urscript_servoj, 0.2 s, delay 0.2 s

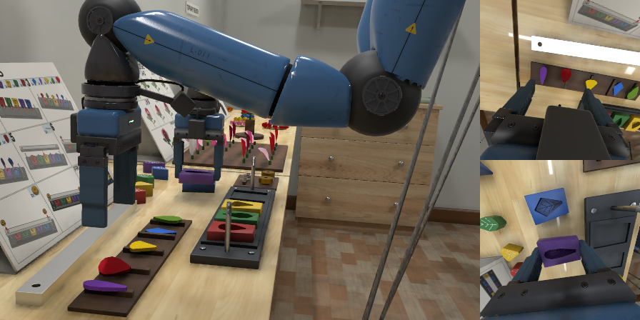R joints 1 5 96 0 -101 -93, 468 -221 777, 0 0 -100, -100 -4 0, 70. L joints 0 10 98 0 -108 0, 495 214 824, 0 0 -100, 0 -100 0, 94. Torso joints 670. Camera 264 846 1016, 11 -98 -19, -99 -12 5
servoj([0.0109, 0.0890, 1.6749, -0.0038, -1.7634, -1.6258]) # right
rq_move(66) # right
servoj([-0.0027, 0.1813, 1.7084, -0.0003, -1.8900, 0.0024]) # left
rq_move(0) # left
set_torso([0.670])

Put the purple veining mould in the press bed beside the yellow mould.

servoj([-0.0771, -0.0487, 1.8532, -0.0010, -1.8029, -1.5166]) # right
rq_move(82) # right
